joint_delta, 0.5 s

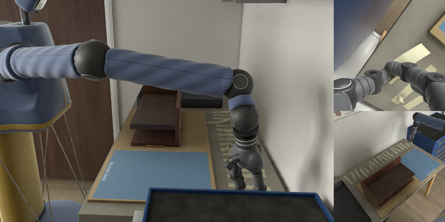R joints 103 37 -128 40 -68 33 -25, 1014 -627 79, 15 9 -98, -54 84 0, 12, tips 0 -9 177, 15 3 174, -15 46 178. Torso joints 609. Base. Camera 815 -1462 649, -6 94 -34, 100 7 0

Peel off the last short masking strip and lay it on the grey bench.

R499474467483496467492497t500501500i500497499m500500500 B500500500
